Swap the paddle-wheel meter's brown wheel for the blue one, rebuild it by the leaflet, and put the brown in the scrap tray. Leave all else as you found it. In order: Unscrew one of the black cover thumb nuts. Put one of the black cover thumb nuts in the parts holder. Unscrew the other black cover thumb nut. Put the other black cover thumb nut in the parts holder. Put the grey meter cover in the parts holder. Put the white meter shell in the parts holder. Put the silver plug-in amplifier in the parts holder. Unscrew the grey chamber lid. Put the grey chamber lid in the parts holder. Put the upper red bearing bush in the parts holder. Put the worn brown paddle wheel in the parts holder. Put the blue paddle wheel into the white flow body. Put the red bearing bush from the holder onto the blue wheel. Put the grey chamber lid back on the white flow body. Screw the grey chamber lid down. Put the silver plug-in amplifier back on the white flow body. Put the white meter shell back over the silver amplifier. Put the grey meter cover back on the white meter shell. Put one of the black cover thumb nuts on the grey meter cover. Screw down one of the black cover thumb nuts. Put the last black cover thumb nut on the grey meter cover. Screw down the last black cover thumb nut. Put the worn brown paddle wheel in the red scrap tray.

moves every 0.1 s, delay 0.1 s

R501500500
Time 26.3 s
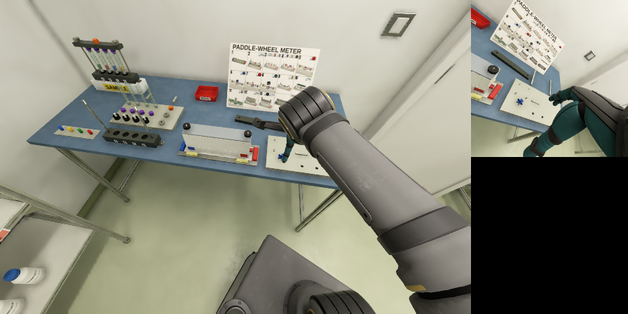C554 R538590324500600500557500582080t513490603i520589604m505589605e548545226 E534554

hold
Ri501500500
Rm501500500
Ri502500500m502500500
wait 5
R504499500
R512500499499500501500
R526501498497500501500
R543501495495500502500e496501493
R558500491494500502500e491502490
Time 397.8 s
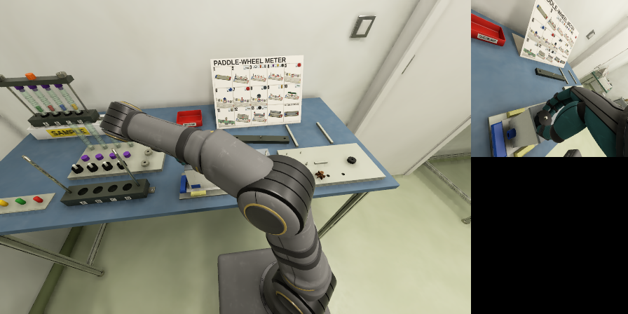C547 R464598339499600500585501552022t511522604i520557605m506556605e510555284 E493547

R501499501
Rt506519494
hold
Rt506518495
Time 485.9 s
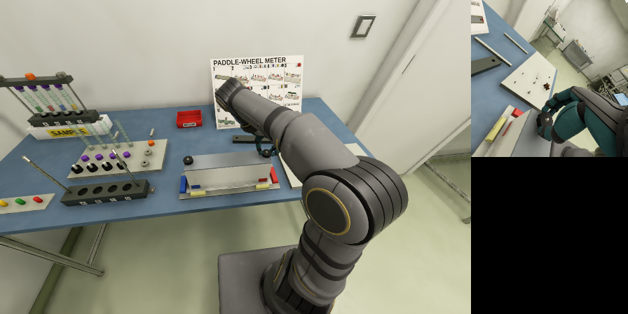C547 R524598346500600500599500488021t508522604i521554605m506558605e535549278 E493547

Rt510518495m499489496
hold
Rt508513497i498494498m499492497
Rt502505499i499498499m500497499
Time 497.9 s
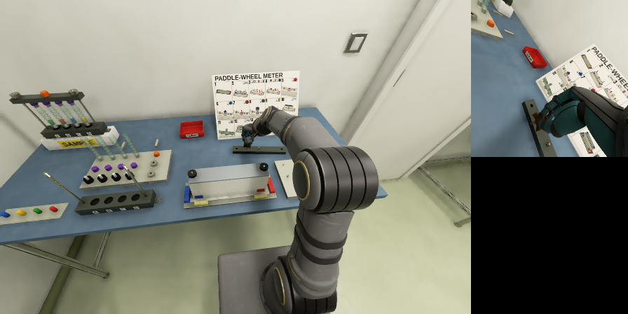C547 R508623387498600505456494590005t513530604i520548605m505547605e532552289 E493547

R443503533501503500500
R443504533e467522530
R444504533501503501500
R444504533
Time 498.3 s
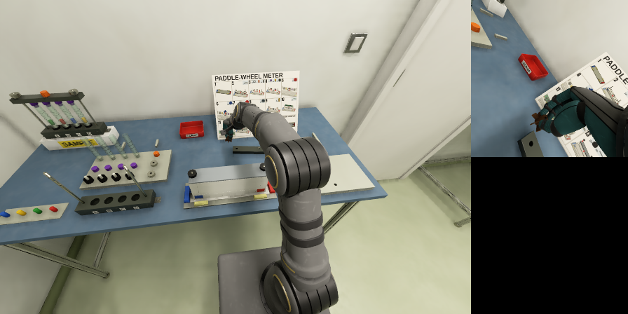C547 R488624398498600505458494591005t512531604i521548605m506547605e521559299 E493547

R445504532501503500500
R452503528
R460503523502502500500
R472501517
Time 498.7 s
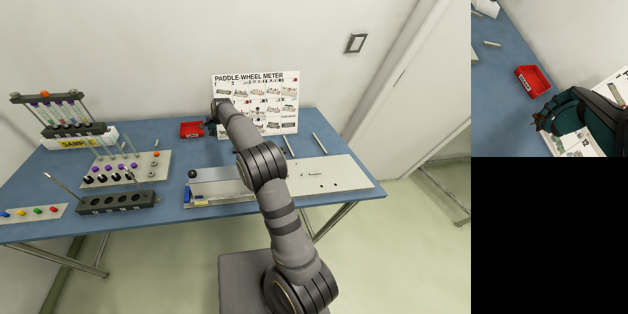C547 R469626408498600506461494592005t512531604i521548605m506547605e511571309 E493547

R482501513t501507498i499497499m499495498
R490500507
hold
hold
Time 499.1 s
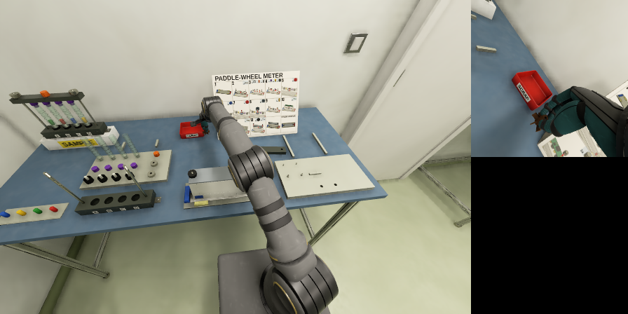C547 R466626411498600507462493592004t513530604i520548605m505547605e508577312 E493547

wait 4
R502499500
hold
hold
hold
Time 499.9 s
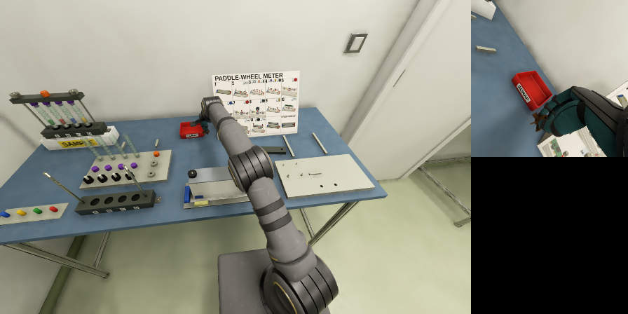C547 R466626411497600507462493592004t513530604i520548605m505547605e508577312 E493547

B501501500
B508505500
B520513500
B534522499
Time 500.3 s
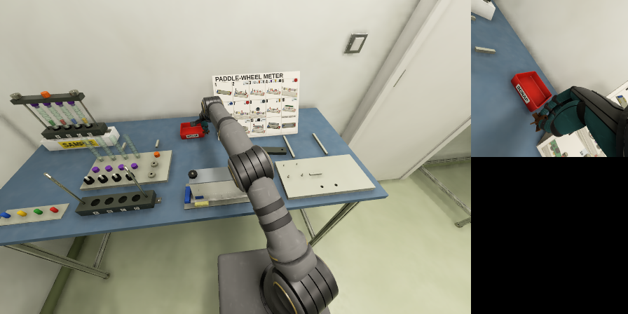C547 R465625411497600507462492592004t513530604i520548605m505547605e509577311 E493547

B544528499
R499501502499501500500 B547529499
B543526499
B533520499
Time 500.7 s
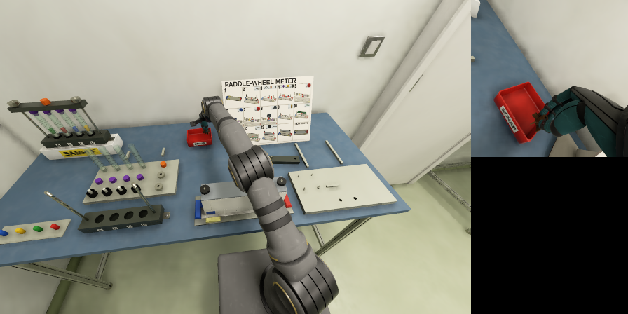C547 R466626411498600506462493592004t513530604i520548605m505547605e509577311 E493547

B518512500
hold
hold
Ri499496499m500497499
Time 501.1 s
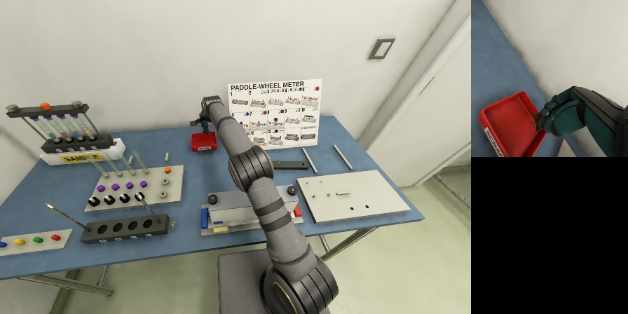C547 R466625411497600507462493592004t513530604i520548605m505547605e508577312 E493547

hold
hold
hold
R501505499
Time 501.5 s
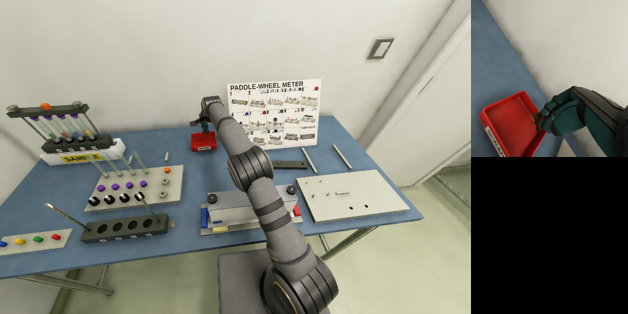C547 R466626411497600506462493592004t513530604i520548605m505547606e508577312 E493547

R500513497
R499523495
R499529495
R500531496
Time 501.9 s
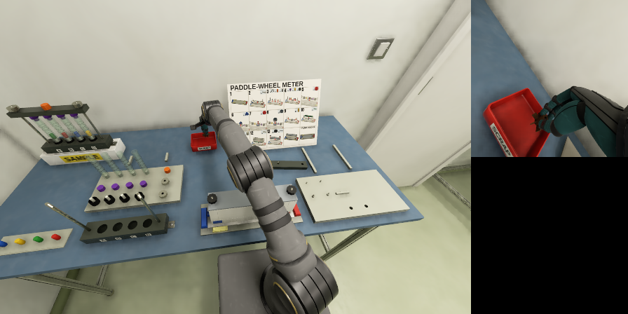C547 R465634410497600506462493592004t513530604i520548605m505547606e508577311 E493547

R501528498
R501520499
R501513500
R501507500
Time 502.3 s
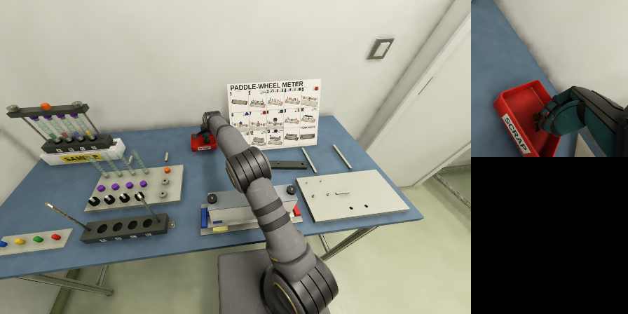C547 R465641409497600506462493592004t513530604i520548605m505547606e507578312 E493547

R501504500
hold
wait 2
Rt501506498i499497499
Rt500502500i500499500m500499500
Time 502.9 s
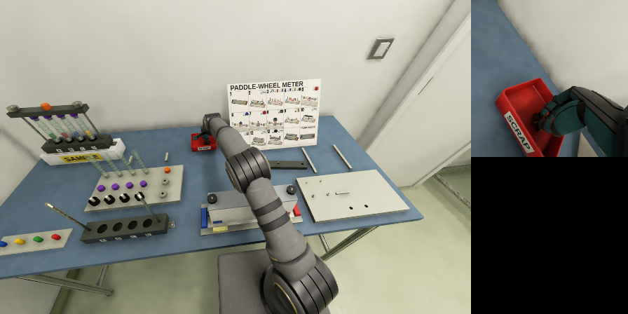C547 R465641409497600506462493592004t513530604i520548605m505547606e507578312 E493547

Rt500499500i500501500m500501500
Rt500499500i500501500m500502500
Rt500498500i500502500m500502500
Rt500498500i500503500m500503500
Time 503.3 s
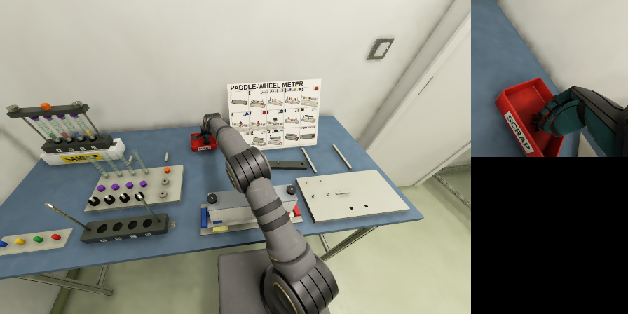C547 R465641409497600506462493592008t513529605i521550606m505549606e507578312 E493547

Rt500494500i500506500m500507500
Rt500494500i500506500m500507500
hold
hold
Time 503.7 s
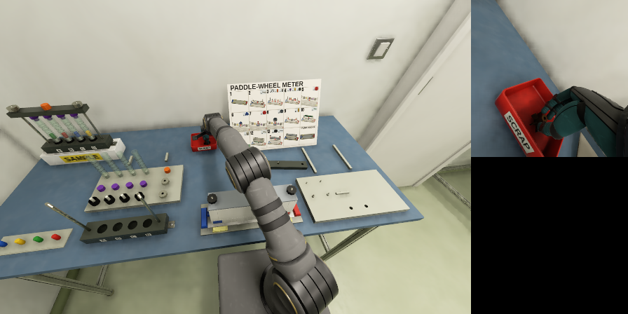C547 R465641409497600506462493592019t512524605i521555606m505555606e507578312 E493547

hold
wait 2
R501496500
R501491500
R501482500
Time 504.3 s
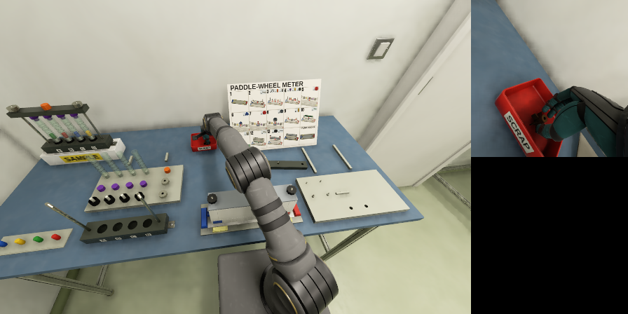C547 R465640409497600507462493592021t512522605i521556606m505557606e507578312 E493547

R501474500t500499500i499501500m500501500
R500464500t500493500i499507500m500507500
R500455500t500487500i500512500m500512500
R501448500t500483500i500517500m500517499
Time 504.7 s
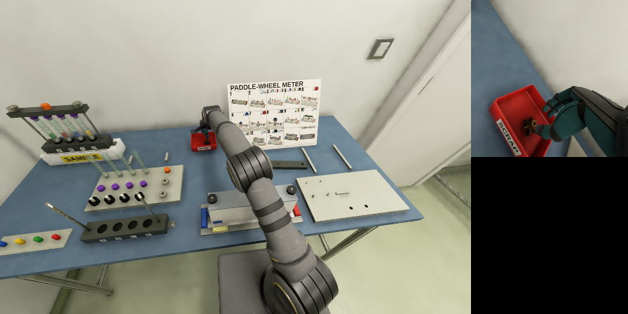C547 R465630409497600507462493592032t512517605i520562606m505562606e508576311 E493547

R502443498500499500500t500481499i500518499m500518499
R506444490t500481499i500518499m500519499
R509447480t500483498i500513499m500517499
R515455467i500508500m500511500
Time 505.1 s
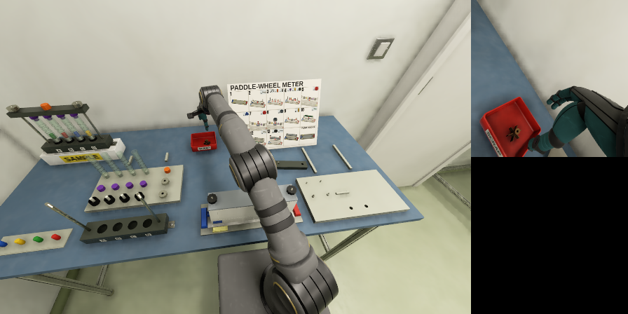C547 R466611406497600507462493592076t512495604i520584605m505584605e510571308 E493547

R518464459i500506499
R518475459
R516483464
R512489474
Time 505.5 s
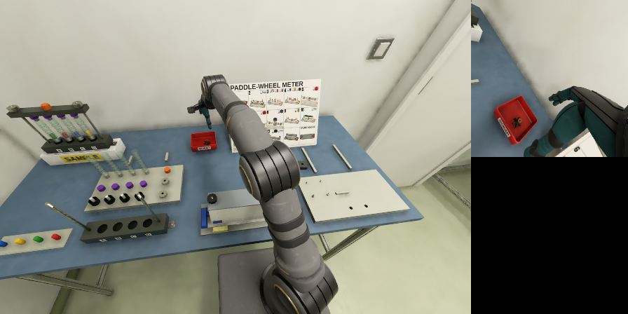C547 R472601393497600507462492592080t512490603i520590604m505590605e515558295 E493547

R508492482
R505496490
hold
hold
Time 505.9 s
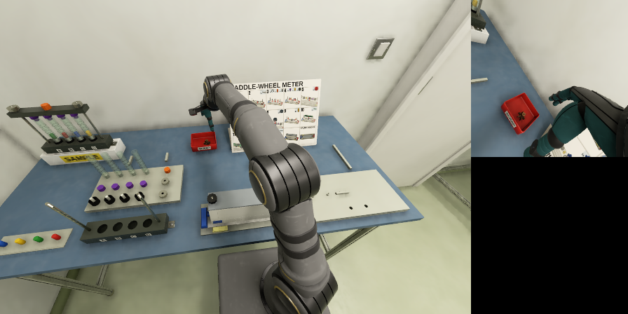C547 R474599388497600507462493592080t512490603i520590604m505590605e518555290 E493547

hold
hold
hold
R501499501
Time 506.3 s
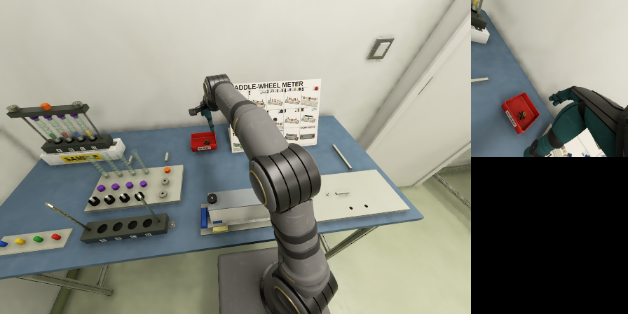C547 R474599388497600507462493592080t512490603i520590604m505590605e518555290 E493547

hold
hold
hold
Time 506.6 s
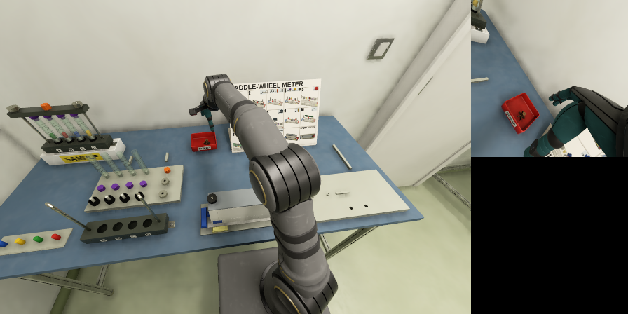C547 R474599389497600506462493592080t512490603i520590604m505590605e518555290 E493547

hold
hold
hold
hold
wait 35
done
